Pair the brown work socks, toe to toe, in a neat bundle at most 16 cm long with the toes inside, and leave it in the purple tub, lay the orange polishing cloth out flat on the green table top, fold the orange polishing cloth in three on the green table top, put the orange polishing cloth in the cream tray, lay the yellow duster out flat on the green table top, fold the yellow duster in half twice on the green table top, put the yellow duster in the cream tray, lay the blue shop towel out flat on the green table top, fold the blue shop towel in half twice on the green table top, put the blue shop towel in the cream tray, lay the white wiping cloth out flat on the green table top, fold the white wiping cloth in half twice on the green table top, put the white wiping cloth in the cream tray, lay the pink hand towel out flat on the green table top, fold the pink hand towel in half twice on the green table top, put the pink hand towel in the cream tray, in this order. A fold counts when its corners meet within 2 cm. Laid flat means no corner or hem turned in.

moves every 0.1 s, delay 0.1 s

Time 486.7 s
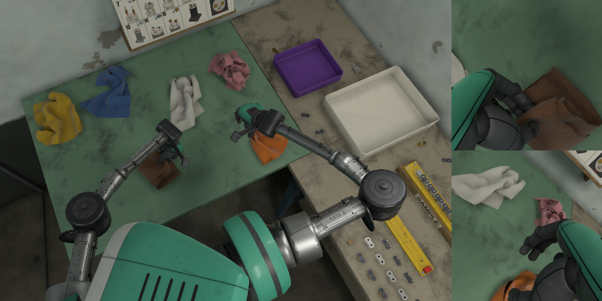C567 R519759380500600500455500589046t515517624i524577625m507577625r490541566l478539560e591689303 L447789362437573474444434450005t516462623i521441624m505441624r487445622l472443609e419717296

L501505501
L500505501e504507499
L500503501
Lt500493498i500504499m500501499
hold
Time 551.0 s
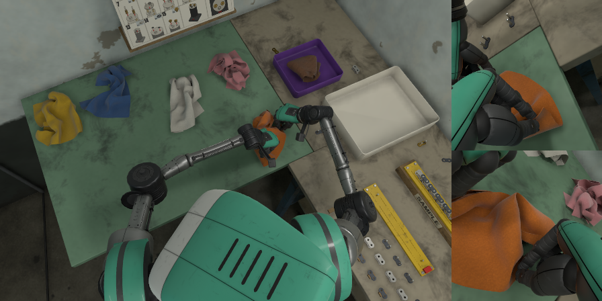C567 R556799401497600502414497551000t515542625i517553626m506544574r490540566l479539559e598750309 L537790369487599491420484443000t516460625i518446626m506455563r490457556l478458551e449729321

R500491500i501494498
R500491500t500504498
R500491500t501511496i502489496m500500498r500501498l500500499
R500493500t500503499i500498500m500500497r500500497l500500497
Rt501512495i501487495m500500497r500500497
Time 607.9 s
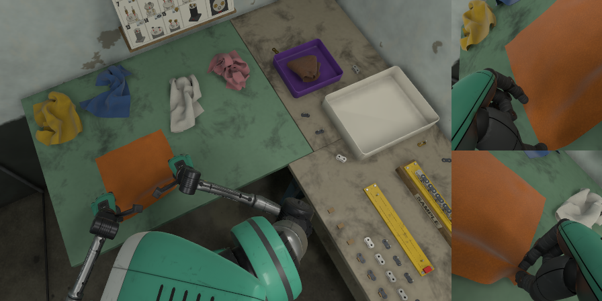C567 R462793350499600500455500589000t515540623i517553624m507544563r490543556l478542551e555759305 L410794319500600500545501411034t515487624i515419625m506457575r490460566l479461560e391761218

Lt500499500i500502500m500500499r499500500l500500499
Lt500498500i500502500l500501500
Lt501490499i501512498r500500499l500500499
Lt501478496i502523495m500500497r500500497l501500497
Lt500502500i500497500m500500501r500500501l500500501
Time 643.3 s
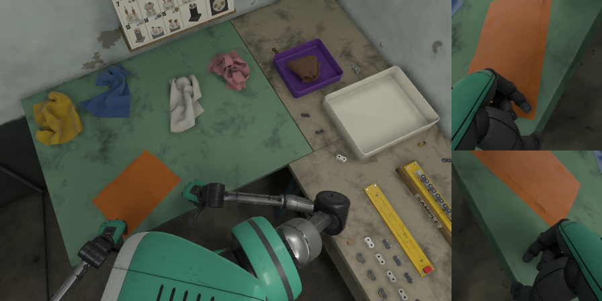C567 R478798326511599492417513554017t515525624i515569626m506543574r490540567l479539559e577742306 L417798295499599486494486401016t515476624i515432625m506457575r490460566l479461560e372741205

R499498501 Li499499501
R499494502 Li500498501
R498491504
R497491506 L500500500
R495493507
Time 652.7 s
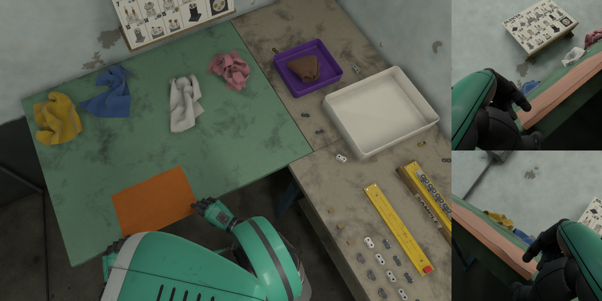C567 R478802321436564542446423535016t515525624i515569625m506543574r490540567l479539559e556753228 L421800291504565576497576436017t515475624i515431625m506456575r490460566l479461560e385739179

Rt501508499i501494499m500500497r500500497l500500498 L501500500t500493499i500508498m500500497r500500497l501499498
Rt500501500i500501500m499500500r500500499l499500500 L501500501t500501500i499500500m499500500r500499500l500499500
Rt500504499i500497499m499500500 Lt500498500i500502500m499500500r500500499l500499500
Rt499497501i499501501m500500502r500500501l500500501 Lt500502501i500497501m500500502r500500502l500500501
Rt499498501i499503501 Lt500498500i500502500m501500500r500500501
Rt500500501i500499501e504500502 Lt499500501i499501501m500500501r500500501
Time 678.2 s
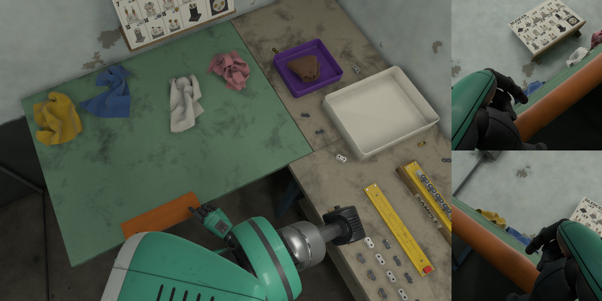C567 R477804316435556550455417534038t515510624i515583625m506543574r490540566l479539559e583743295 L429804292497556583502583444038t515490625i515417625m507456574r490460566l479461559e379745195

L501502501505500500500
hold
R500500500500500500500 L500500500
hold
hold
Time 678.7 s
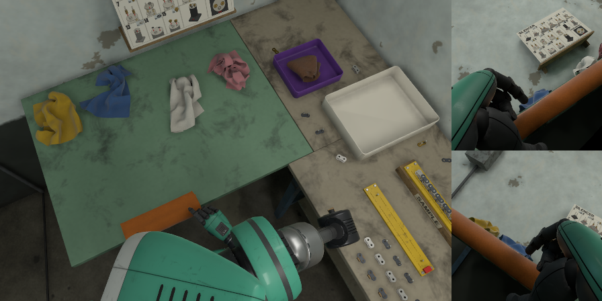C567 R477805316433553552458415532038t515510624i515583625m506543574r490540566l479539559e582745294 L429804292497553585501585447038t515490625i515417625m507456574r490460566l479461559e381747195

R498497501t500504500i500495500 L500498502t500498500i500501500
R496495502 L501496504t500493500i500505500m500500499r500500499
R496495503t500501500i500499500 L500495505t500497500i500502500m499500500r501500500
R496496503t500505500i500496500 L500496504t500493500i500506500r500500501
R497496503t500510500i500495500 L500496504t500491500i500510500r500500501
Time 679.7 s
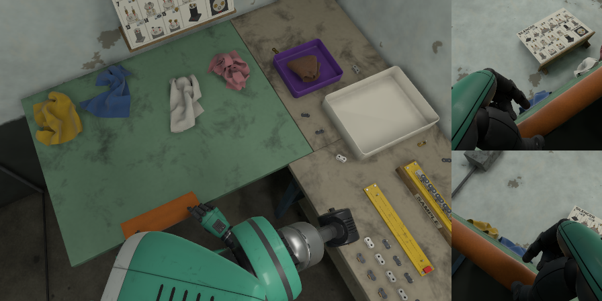C567 R474802318433553552458415532015t515526624i515567624m506543573r490540566l479539559e582744295 L429801295497553585502585447018t515476625i515430626m506456574r490460566l479461559e380747196

Rt500504501i500498501m500500501r500500501l500500501 Lt500496499i500503499
Rt500501501i500499501r500500501l500500501 Lt501492498i501507498m501500498r500500498l500500498
Rt500503500i500496500 Lt500497500i500503500m501500500r500500499l501500500
Rt500504500i500495500 Lt500499500i500503500l501500500
Rt500504500i500496500 L500499500t499502501i499498501m500500501r500500501l500500501
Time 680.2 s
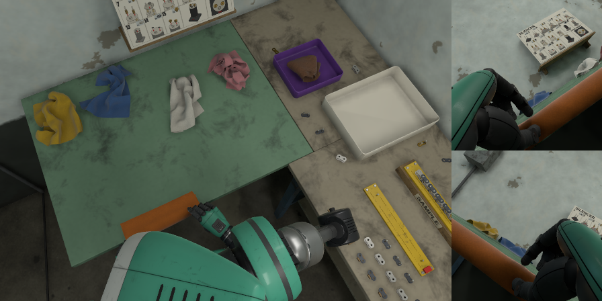C567 R474802319433553552458415532007t515531624i515562625m506543574r490540566l479539560e582744295 L429801295497553585501585447005t516467624i516439625m507457574r490460565l479461559e380747196

Rt500503499i500496499 Li500499500
Rt500501500i500499500 Lt500496499i500503499
Rt500502499i501497499 Lt500498500i500501500
Rt500506498i501494498m500500498r500500498l500500498 Lt500497499i500501500
Rt499500500i500501500m499500500r500499500l501500500 Lt500495499i500504499m500500498r500500498l500500499
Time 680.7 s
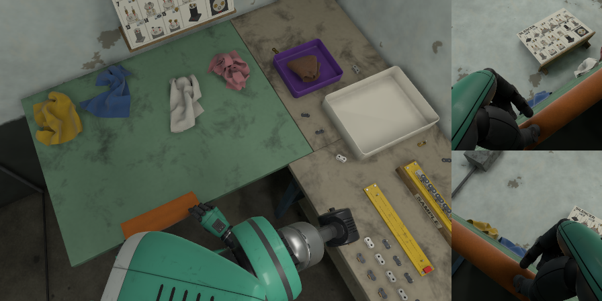C567 R474802318433553552458415532000t516536623i516557624m506543574r490540566l479539559e582744295 L429801295497553585501585447003t515466624i516439625m507456574r490460566l479461559e380747196

Rt500500501i499500500r500499500 Lt500500501i500500501m499500500r500500501l500500501
Rt500503499i500497499m500500498r500500499l500500499 Lt500500501i500501500r500500501l501500500
Rt501509497i501491497r500500497l500500497 Lt501495499i501505499m500500499r500500499l500499499
Rt500498500i499504501m500500501r500501501l500500501 Lt500499500i500501500m500500501r499500500l500499500
Rt500499501i500503501m500500501r500501501l500500501 Lt500496499i500503499m501500500r500500499l500500499
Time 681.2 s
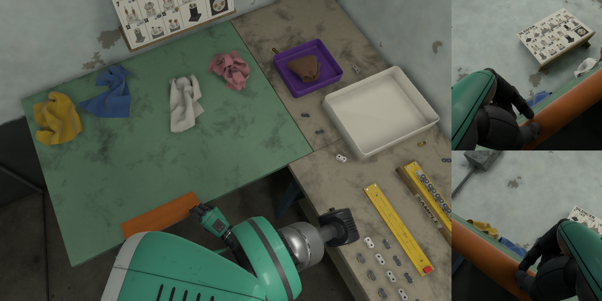C567 R474802318433553552458415532000t516540622i517553623m506543572r490540564l479539558e582744295 L429801295497553585501585447000t516462624i516444624m506457573r490460565l479460559e380747196

Rt500503500i500498500m500500498r500501499l500501499 Lt499502501i499498501m500500501r500500501l500501501
Rt501508498i501493498r500500497l501500497
Rt499497501i499503501m500500502r500500501l500500501 Ll500500501
Rt499498501i499503501m500500503 Lt500501500
Rt500502500i500498500m500500501r500500501l500500501
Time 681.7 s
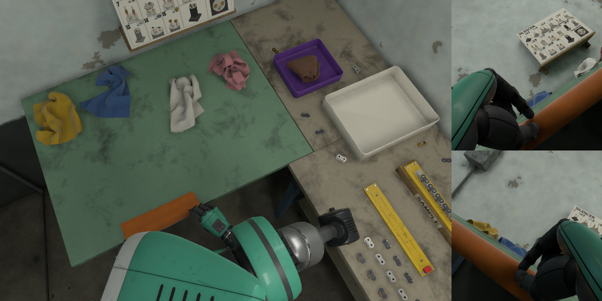C567 R474802318433553552458415532000t515539623i516556624m506543573r490540565l479539559e582744295 L429801295497553585501585447000t515464625i516442625m506457574r490460566l479461560e380747196

Rt501508498i501493498m500500497r500500497l501500497
Rt500498501i500502501m500500501r500500501l500500501 Lt500497499i500502499
R500499500t500499501i500502501m500500502 Lt501493498i501506498m500500499r500500498l500500499
Rt500503499i500497499m500501500r500500501l500500501 Lt500499500i500501500m500500501r500500499
Rt500498501i500501501m500500501r500500501l500500501 Lt500497499i500503499m500500499
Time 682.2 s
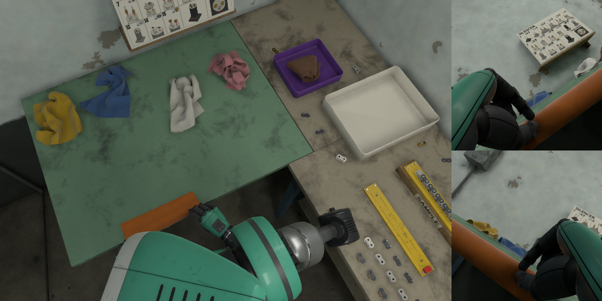C567 R474801318433553552458415532000t515541623i516554625m506544573r490540565l479539559e582744295 L429801295497553585501585447000t515460623i516445625m506457574r490460565l478461559e380747196

Rm500500501 Lt500494498i501506498m500500497r500500497l501500497
Lt501492497i502509497
Rt500505500i500495500 Lt500500502i500500502m500500502r500500502l500500501
Ri500494499 L500499500t500500502l500500503
Rt500506500i501493499 Lt500498501i500503500
Rt500505500i501494498 Lt500494500i501506499
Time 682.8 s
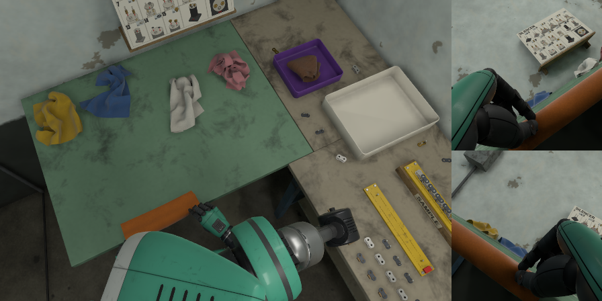C567 R474801318433553552458415532000t515541625i517552626m506544574r490540566l478539560e582744295 L429801295497553585501585447000t515459625i517446626m506457574r490460566l479461559e380747196

Rt500505499i500498499
Rt500506497i501494498m500500499r500500499l501500499 Lt500494499i500506498
Rt501511496i502487496m500500497r500500497l501500497 Lt500493498i500506498
Rt501513495i503485494 Lt501489497i501510497m500500498r500500498l500500499
Rm500500497r500500497l501500497 Lt502485495i503514495m500500497r500500497l500500497
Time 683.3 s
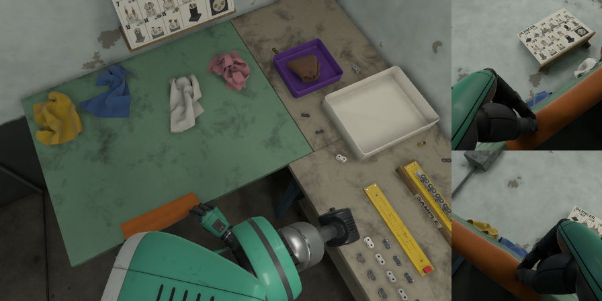C567 R474801318433553552458415532000t515543625i517550625m506544572r490540564l479539558e582744295 L429801295497553585501585447000t514458626i516447626m506456574r490460566l479461560e380747196

Rt501514495m500500497r500500497l501500497 Lt502485494i503515494m500500497r500500497l501500497
Rm500500497r500500497 Li502515494m500500497r500500497l501499497
Rm500500497r500500497l500500498 Lt502485495i501515494m500500497r500500497l501499498
Rm500500497r500500497l500500498 Lt502485495m500500497r500500497l500500498
Rm500500497l500500498 Lm500500497r500500497l500500498
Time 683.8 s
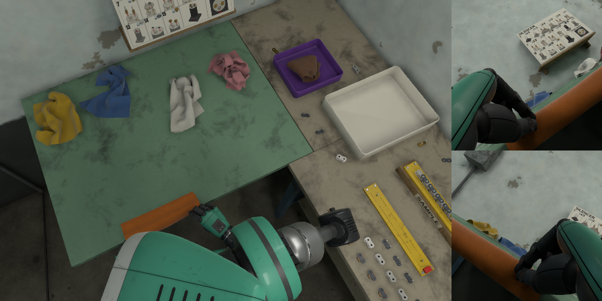C567 R474801318433553552458415532000t514543625i521548625m506544568r490540560l479539554e582744295 L429801295497553585501585447000t514457625i517448626m506456569r490460561l479460555e380747196

Rm500500497r500501498l500501498 Lm500500497r500499497l500500498
Rm500500497 Lm500500497r500499497l500499498
Rm500501498r499501499l500501499 Lm500500497l500499498
Rr499501499l500501499 Lr500499498
Rm500501499 Lm500499498l500499499
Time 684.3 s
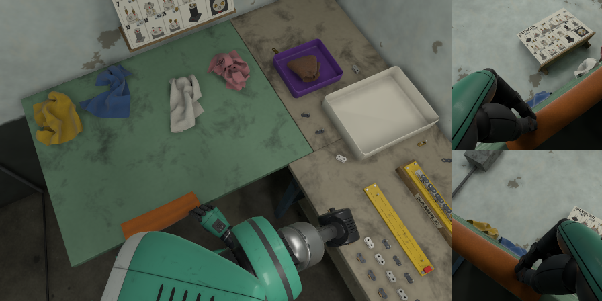C567 R474801318433553552458415532000t514543625i521548625m506544563r490541557l479541552e582744295 L429801295497553585501585447000t514457625i517448626m506456564r490459557l479459552e380747196

Rr500501499l500501499 Lr499499499l500499499
Rr500501499 Lm500499499r499498499
Rr500502499
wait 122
R502501498500499500500 L499501498
R504503497t502509497i498492496m500499503r500499502l500499501 L499503495500501500500t502489496i501511496m500501503r500501502l500501501
R506504496500499500500t502498499i497502499m500498507r500499504l501498505 L499504494t501501499i499501499m500501506r500501503l501501503
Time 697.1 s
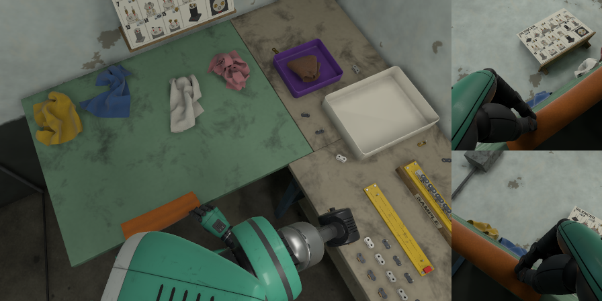C567 R475802318433553552458415532000t512544624i520548625m506545563r490543556l478542551e582744295 L429801294498553585501585447000t514457625i517447626m506455563r490457556l478458551e380746196

R505504496500499500500t503496500i498505501m500499507r500496507l501498507 L500503494500501500500t501502499i499500499m500502508r500502508l501502507
R504503497t503492500i498510501m500500506r500498507l500499506 L500503495500501500500t501507499i499494499m500501508r500501505l500501504
R503503498500499500500t503496500i499505501m500500506r500499505 L499503496t501502500i500498500m500500506
R503503498t501493500i498508500m500500504r500500502l500500502 L499502497500501500500t500506500i499494500m500500502r500500502l500500502
R502503499500499500500t500497500i499503500r500500502 L500502498t500504500m500499501
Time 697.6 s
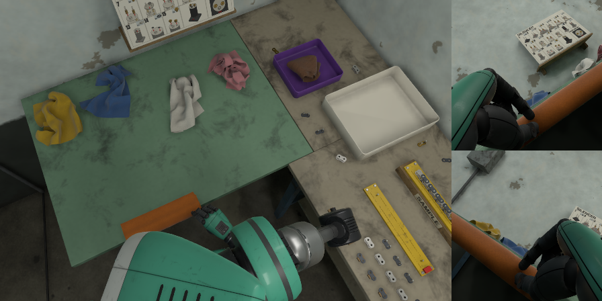C567 R477804316432553551458415531000t515536624i516557626m506543574r490540565l478539559e583743295 L429803292499553585500585447000t515463625i516443625m506457574r490459563l478460557e379746195

R502502499t500493500i499507500r500500501 L500502499500501500500t500509500i499492500r500500502
R501502499500498500500t500497500i500503500 L500502499500501500500t501502500i500498500r500500502l501500501
R501502499t500493500i499507500 L499501499500502500500t500506500i499494500
Rt500498500i499503500 L499501499t500502500i499497500r500501501
R500501500500499500500t500493500i499507500 Lt500507500i500492500l500501501
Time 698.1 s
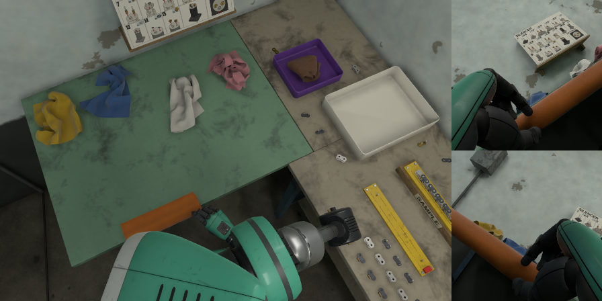C567 R478805316431553549457415530011t515528624i515565625m506544574r490540566l479539559e583743295 L429804291501553585499585447010t515471624i515436625m506456575r490459566l479460559e379745195

Rt500498500i500502500 L500501500500501500500t500502500i500498500
R499500502t500493500i500507500 L500500503t500507500i500494500
R497499503t500498500i500502500 L500500505t500502500i500498500
R493500505t500493500i500507500 L501500509t500507500i500493500
R491500507t500498500i500502500 L501500510t500502500i500498500
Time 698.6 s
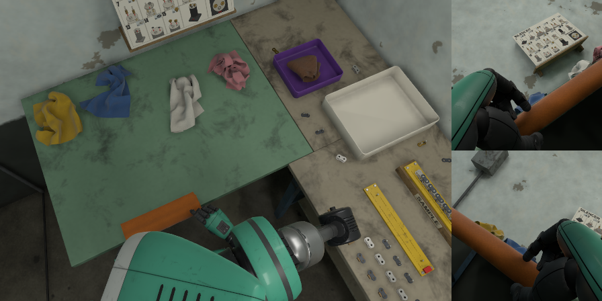C567 R476805317430553549457415530021t515522624i515572625m506544574r490540566l479539559e582744296 L429804293502553585499585447020t515477625i515429625m506456575r490460566l479461560e379746196

R490500508t500493500i500507500 L500499511t500507500i499493500
R491499507t501492500i500508500 L500499511t500508500i499492500
R493499505 L500499510i500493500
R494499504t500496500i500503500 L500499508
R495499504 L499499506
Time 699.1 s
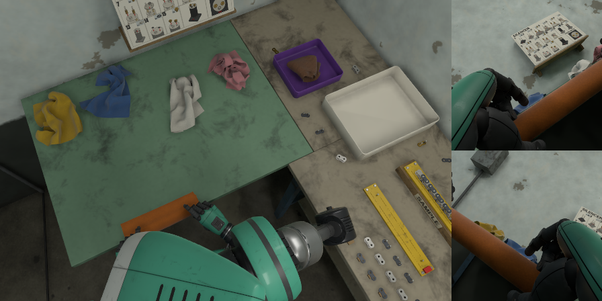C567 R472805320430553549457415530035t515513624i515581625m506544574r490540566l479539559e580746296 L429804298502553585499585447034t515487625i515419625m506456575r490460566l479461560e380748198

R496499504 L499499506
R498499503 L500499504
hold
hold
hold
R500497499t500503500i500498500 L500498499t500496500i500503500
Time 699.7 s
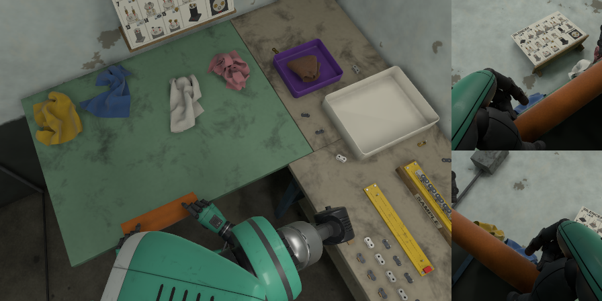C567 R471805321430553549457415530035t515512624i515581625m506544574r490540566l479539559e580746297 L429803300502553585499585447035t515487625i515419625m506456575r490460566l479461560e380748199

R501495499t501510499i501491499m500500498r500500499l500500499 L500496498t501490499i501508499m500501498r500500498l500499498
R501494500t500504500i500496500m499500500r500501500l501500500 L500495498t500497500i500504500m500501500r501500500l500499500
R502495500t500511499i500490499m500500499r500500499l500500499 L500495498t501491499i501508499m500500499r500500499l500500499
R501495500t501520496i502481496m500500497r500500497l500500497 L499496499t501482496i501517497m500500497r500500497l500500498
R501495499t501523495i502479495r500500497l500500497 L499496499t502479495i502520496l501500497
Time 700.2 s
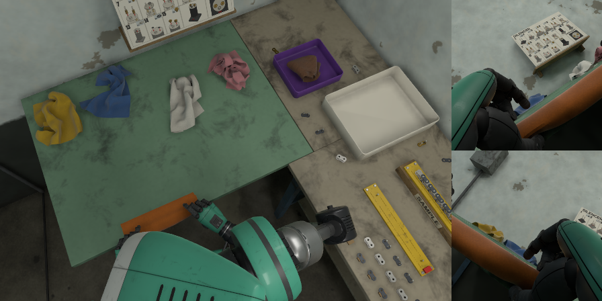C567 R472803321431553549456415530019t516521624i516567624m506543572r490540564l479539558e581745297 L429802299502553585499585447017t516476624i516432624m506456573r490460564l479461558e379747198

R500493499t502529492i503479493m500500497r500500497 L500495499t502473492i503523493m500500497r500500497
R501492499t501523495i500493499m500500497r500500497l501501498 L500494500t498505502i498491503m500500503r500500503l500500503
R502491498i500497500m500500497l501501498 L499495500t497506502i498491504l500500503
R502491497t501527493i500496499m500500497r500500497l501501498 L499496500t497498500i499500501m500500501r500499501l500500501
R503490497t500526494i500497500m500500497l500500498 L499496499t498503501i499497501m500500501r500500501l500500501
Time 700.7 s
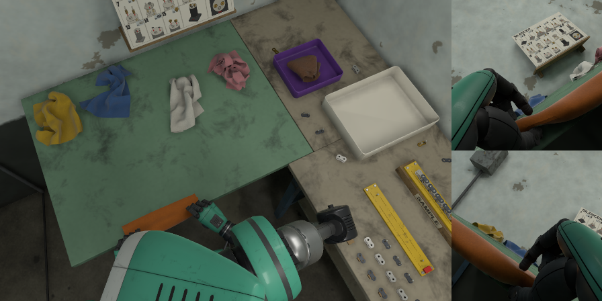C567 R472801320430552548457415530004t518529624i517553621m506543567r490540560l479540554e582744297 L429800298502553585499585447008t517471623i516439624m506457573r490460565l479461559e378745197

R503494500t498513497i500501501m500500497r500501497l500500498 L500496498t498503501r500500501
Rt497503500i499503502m500500497l500500498
Rt497500500i499503501m500501498l500501499 Lt499501500
Rt498500501i499503502m500501500r499502500
Rt497499501i499503501m500500502r499501501l500500501
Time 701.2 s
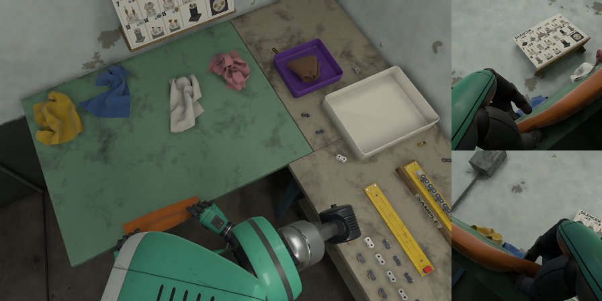C567 R472799320430553549457415530000t518536623i516557624m506544563r490542557l479541552e583742297 L429799298502553585499585447012t515473624i515434625m506457574r490460566l479461560e378745197

R500501502t497498501m500500504r500500503l500499502
Rm500500504r500499503l500499503
Ri500501501m500500504r500499503l501499503
Rm500500504r500499503l501499503
hold
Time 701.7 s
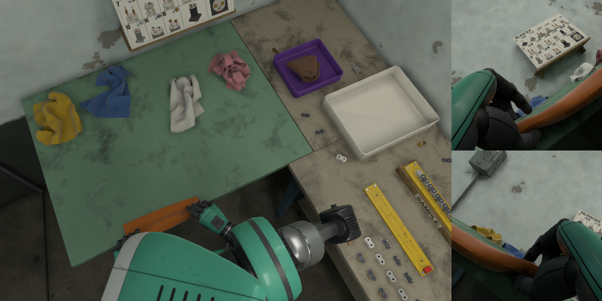C567 R472799319430552549457415530002t518535623i516560625m506544569r490541562l479540556e583742297 L429799298502553585499585447012t515473624i515434625m506457574r490460566l479461560e378745197

Rm500500502r500500502l500500502
Rm500500502
Rr500500501
Rt497497501i499501500r500500501l500500501 Lt501496499i501504499m500500499r500500499l500500499
Rt498498501i500499500m500500502r500500502l500500502 L500499500t501499500i500501500m499500500r500500501l501500500
Rt498503499i501494498m500500501r500500501l500500501 Lt500496500i500504500r500500501
Rt497499500i500499500m500500502r500500502l500500501 L500499499m500500501
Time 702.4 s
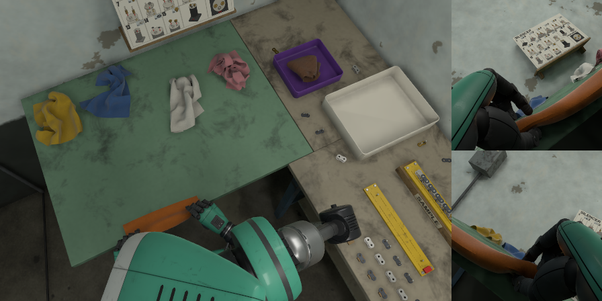C567 R472799320430552549457415530002t517534624i516558625m506544573r490541565l479539559e583742297 L429798298502553585499585447009t515471624i516437625m506457574r490460566l479461560e378745197

Ri500502501
Rt496499501i499503501 Lt500499500r500500499
Rt496499501 L500500501t501496499i501505499m500500498r500500498l500500499
Rt496499501 Lt500498500i500501500m500499500r500500499
Rt495499500 Li500502500
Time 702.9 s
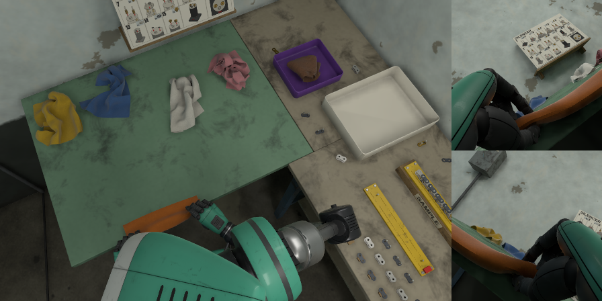C567 R472799319430552549457415530003t517533625i516560625m506544575r490541566l478539560e583742297 L429798297502553585499585447002t515466624i516441625m506456574r490460565l479461559e378745197

Lt500495499i500505499m500500498r500500498l500500499
Rt495499500 Lt501490497i502510497m500500497r500500497l500500497
Rt497502500i500499500 Lt500492498i501507498m500500497r500500497
Rt499506498i501495498m500500499r500500499l501500499 Lt500497499i500502499m500500497r500500497l500500498
Rt500511497i502490497m500500497r500500497l501500497 Lt500499500i500501500m500500497r500500497l500500498
Rt500513496i502490497 L500500500t499499500m500500497r500499498l500499498
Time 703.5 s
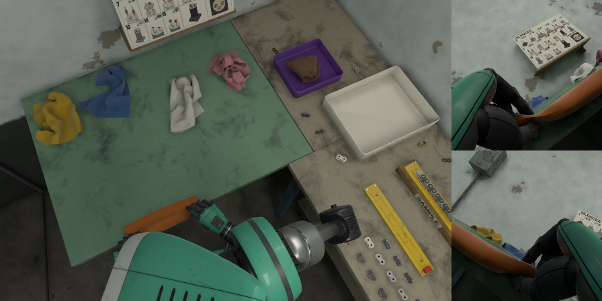C567 R473799319430553549457415530001t517534625i516556624m506544574r490541566l479539559e583742297 L429798297502553585499585447000t516463623i516445624m506456570r490460561l479461556e378745197

R500500502500500500500m500500497r500500497l500500497 Lm500500497
Rm500500497r500500497 Lr500499499
Rt499512496m500500497r500500497l500500498 Lt500498499
Ri500495498m500500497r500500497l501501498
Rm500500497r500501497l501501498 Lt500498500
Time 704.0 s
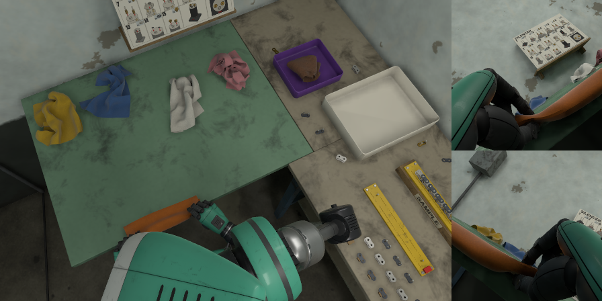C567 R473799319430553548457415530000t517535624i517553624m507544569r490540561l479540555e583742297 L429798297502553585499585447000t516463623i516445625m506456567r490459559l479460554e378745197

Rm500500497l500501498 Li500503499
Rm500500497r500501497l500500498
Rm500500497l500501498
Rr500501498l500501499 Lt500498499
Rm500501498
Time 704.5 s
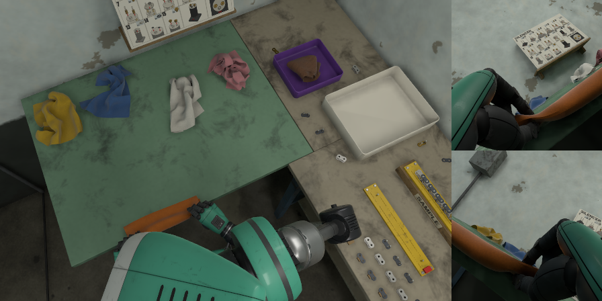C567 R473799319430553548457415530000t517535624i517553624m507544564r490542557l479541551e583742297 L429798297502553585499585447000t516463624i516445625m506456567r490459559l479460554e378745197

Rr499501499
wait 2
Lt500497499i501504499
R499499502 L500498501499500500500
R500494502500501499500 L500493501498499500500r499499499l500500499
R500489502499501498500 L500488501498499500500t499496499m500500499
R500486502499501498500 L500485501498499500500
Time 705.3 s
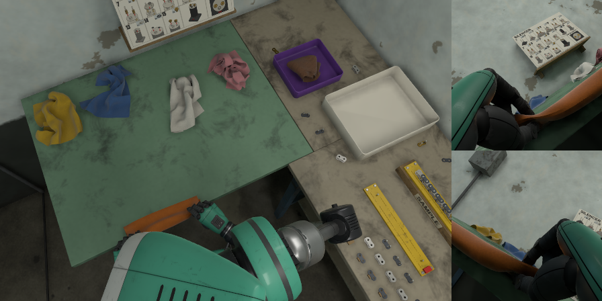C567 R473797320431554549456416531000t516537624i517554624m507545563r489542556l478542551e584741298 L429796298501554584499584446000t516463623i517445625m506456566r490458559l478460553e377743196

R500486500498501497500t500507498i501497499 L500484502497499500500t500496499i501505498
R499483502498502497500t499504499i500499500m500500501 L499482504496498500500i500505498m500500499r500499499l500499499
R496480506497502496500i500499500m500499502r500500501l500499501 L496480508496498500500t500495499
R494478511497502496500m500499503r500500502l500499502 L494478512495498500500m500500499
R492476515497501496500 L492477515495498500500r500500499
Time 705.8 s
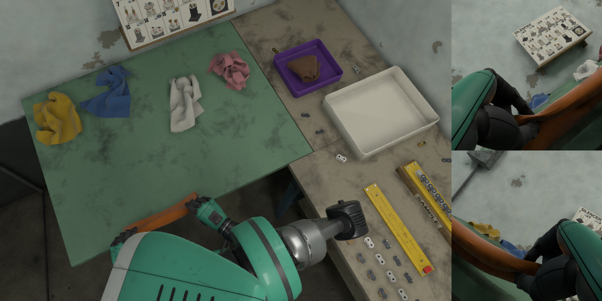C567 R471788322436560548452420536000t515538624i516555625m507544565r490542557l478541552e586735299 L428787301499560580501580440000t516462624i516445625m506456565r490457558l478459552e374739195

R492477517497501496500r500500502 L492478516495499500500i501506498m500499499
R491477518497502496500m500500501l501500501 L492478518496499500500t500494498r500500499l501500499
R490478519497502497500 L491478520496498500500m500500499
R489479520497502497500 L491479522495498500500m500500499r500499499l500500499
R488480523497502496500 L489480524495498500500i501507498
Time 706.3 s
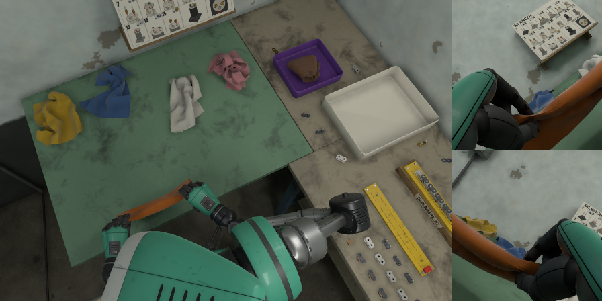C567 R467777331441566547448425541000t515538624i516555625m507544566r490542559l479541554e587732303 L423777310497567575503575434000t516462623i516445625m507455564r490457557l478459551e371736197

R487480526497502496500 L488480526495498500500t500493498m500500499
R485480528497502496500t500504499i500497499 L487481528495498500500i502508497e494498518
R485482529497502496500t501505499i501496499 L487482530495498500500t500491497i502510496
R485484530497502497500t501506498i501495498m500500499r500500499l500500499 L486483530495498500500
R486486530497502497500t500508498i501493498m500500498r500500498l500501498e487501518 L486485529495498499500i501509497
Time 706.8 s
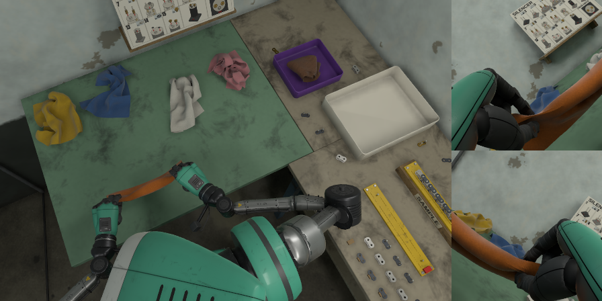C567 R460768345448573545445431547000t516538624i516555625m507544566r490542559l479541554e582733309 L417768324495573568505569427000t516462624i517446625m507455563r490457556l478459551e369736206

R486486529497501497500t500509497i501492497m500500497r500501497 L486487528496498499500
R486488528497501497500t501510497i502491497m500501498 L486489528496499500500
R486489528497501497500m500501498l500500499 L486489529496499500500
R486491529497502497500i501491497 L485489529497499500500e497496524
R486491530498502497500 L485491529497498500500
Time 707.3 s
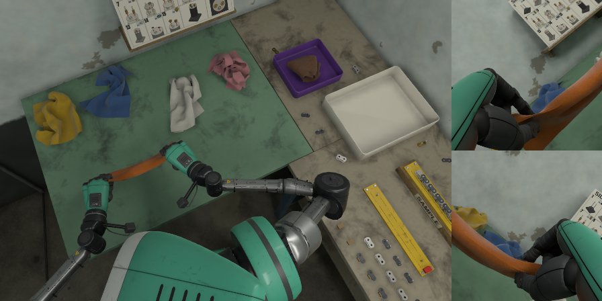C567 R452763360453577542442437552000t515538624i517555625m507545563r490543556l478542551e574733318 L409762338494577563507563423000t516462624i517446625m507455563r490457556l478459551e367736217

R486492530498501497500 L485492530496499500500
R485493529498501498500t501511497 L486494530496499499500
R487495525498501498500 L488495526497499499500
R493497515t501511496 L493497514
Rt501511496i502490497 L498498504
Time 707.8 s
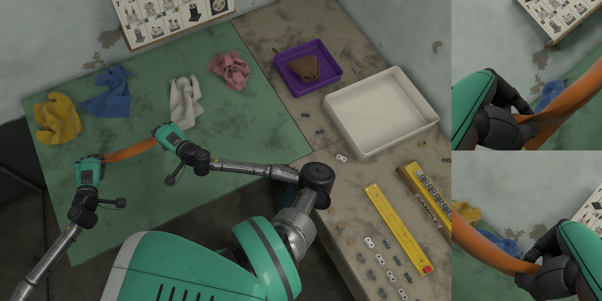C567 R446760373457581540441441555000t515538624i516555625m507545563r490543556l478542551e566733324 L403760351494581558510559420000t516462624i517446625m507455563r490457556l478459551e367735228

Rt501508498i501493498r500500499
Rt501504499i501496499m500500501r500499500
Rt500505499m500499502r500499501l501500501
Rm500499503r500499502l501499502
Rr500500502 L499501500
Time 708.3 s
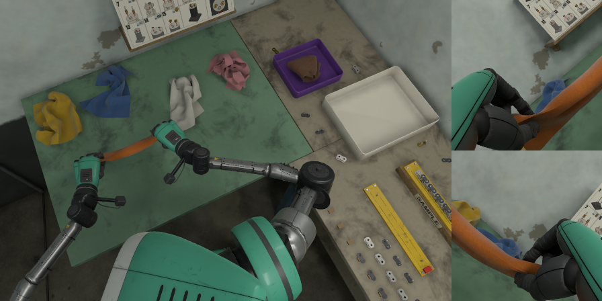C567 R446760373456581540441441555000t515538625i517555625m507544565r490542557l478541552e566733324 L403760351493581558510559420000t516462624i517446625m507455563r490457556l478459551e367735228

Ri500495498m500500502r500500502
Rl500500501 L499500500
hold
Ri501495499
hold
hold
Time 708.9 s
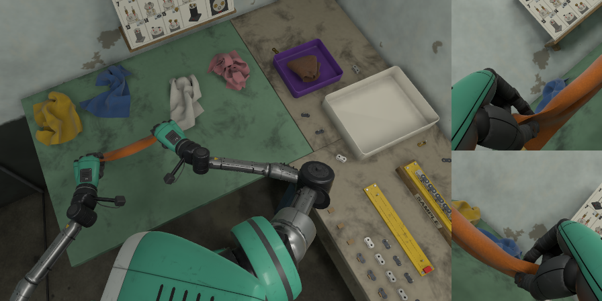C567 R446760373456581540441441555000t515538625i516555626m507544567r490542559l478541554e566733324 L403760351493581559510559420000t516462624i517446625m507455563r490457556l478459551e367735228

Rt501506498
Ri501494498 B500500499
B502498493
B505494482
B508489471
B511485460
B514481450
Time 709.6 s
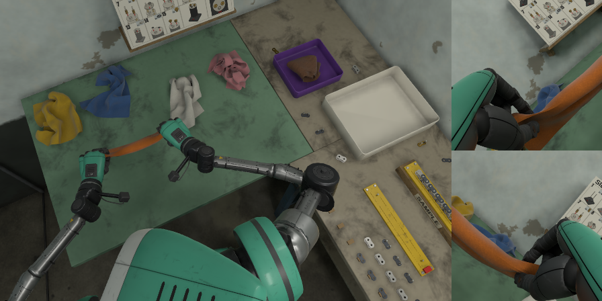C567 R455760377459581543444441558000t515538625i517555625m507544567r490542559l478541554e574733322 L410760358497581559505559419000t516462624i517446625m507455563r490457556l478459551e369735241

B516477441
B518474434
B519472427
B520470421
B521467416
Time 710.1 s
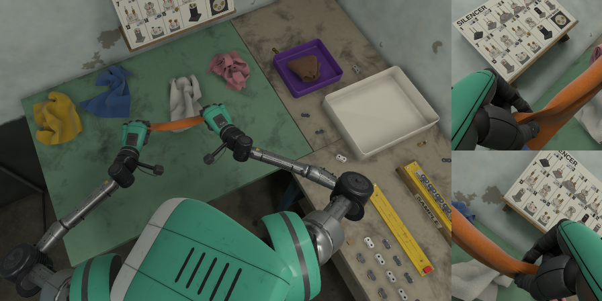C567 R495760393469581551458441569000t515538625i517555625m507544567r490542559l478541554e599733312 L447760385510581558487559420000t516462624i517446625m507455563r490457556l478459551e381735281

B523466414
B523466413
B522467414
B521468416
B521469421
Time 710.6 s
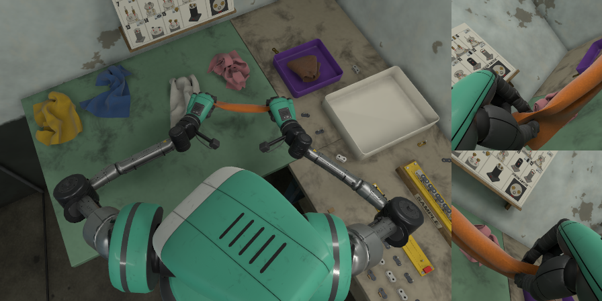C567 R551761400486581557481441578000t515538625i517555625m507544567r490542559l478541554e627733291 L503760406527581552464559428000t516462624i517446625m507455563r490457556l478459551e409735326

B520471426
B518474432
B516477439
B514480449
B511484459
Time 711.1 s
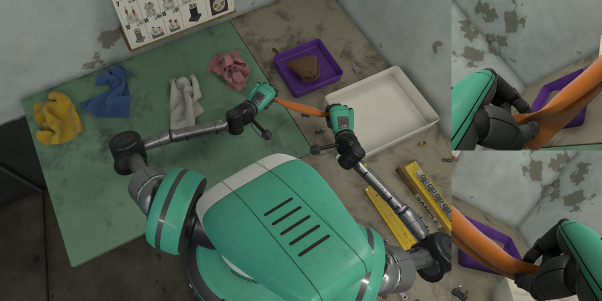C567 R597761393500581559500441581000t515538625i517555625m507544567r490542559l478541554e643733270 L551760410538581545447559438000t516462624i517446625m507455563r490457556l478459551e439735354

B508489469
B506493480
B503497491
hold
hold
